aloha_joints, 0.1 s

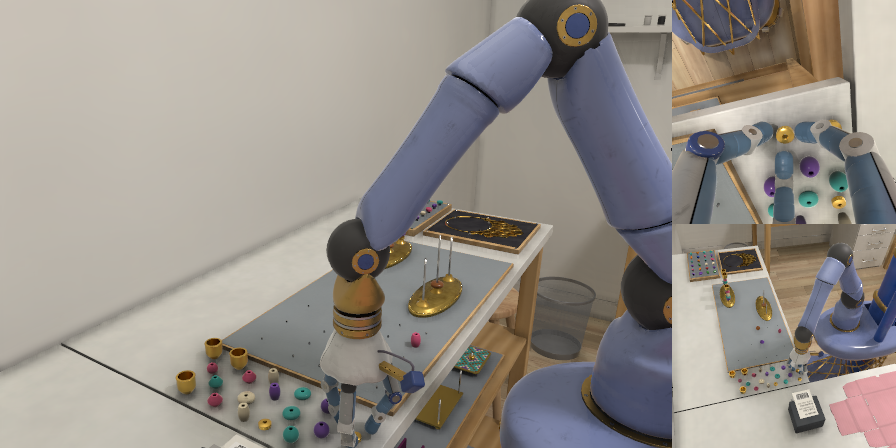R joints -16 24 19 122 -13 36 -2, 382 205 841, 0 0 -100, 69 72 0, 24, tips 0 -20 146, 17 10 147, -17 10 146. Torso joints 479. Base. Camera 92 715 1330, 50 -80 -33, -85 -53 0
[-0.282, 0.417, 0.327, 2.127, -0.219, 0.626, -0.043, 0.17, 0.000, -0.020, 0.146, 0.017, 0.010, 0.147, -0.017, 0.010, 0.146, 0.479, 0.000, 0.000, 0.000]

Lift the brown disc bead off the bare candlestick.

[-0.269, 0.377, 0.344, 2.115, -0.195, 0.677, -0.060, 0.17, 0.000, -0.020, 0.146, 0.018, 0.011, 0.147, -0.017, 0.011, 0.146, 0.479, 0.000, 0.000, 0.000]
